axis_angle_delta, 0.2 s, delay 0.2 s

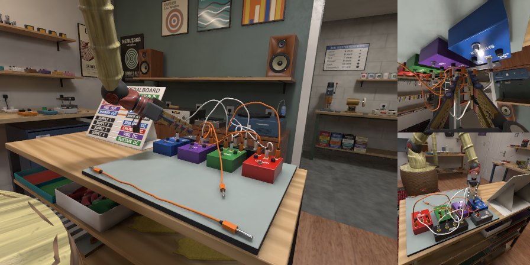R 710 254 110, 74 -48 -47, 54 84 0, 18. Camera 120 -207 253, 81 55 -20, 57 -82 4

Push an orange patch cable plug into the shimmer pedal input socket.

position: -4.4 -2.1 1.5; rotation: -0.34 0.91 0.25 17.4; gripper: 2.4
